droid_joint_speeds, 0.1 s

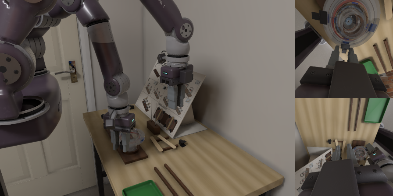R joints -2 27 19 90 0 44 76, 485 -176 232, 1 0 -100, -96 -27 -1, 20. L joints -49 46 19 98 0 17 96, 318 -102 74, 0 0 -100, 73 -68 0, 28. Torso joints 826. Base. Camera 161 -704 483, 37 86 -35, 92 -40 -1

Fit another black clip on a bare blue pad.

[0.00, 0.00, 0.00, 0.00, 0.00, 0.00, 0.00, 0.79, -0.01, -0.34, -0.08, 0.17, 0.00, 0.26, -0.17, 0.71, -0.001, 0.000, 0.000, 0.00]
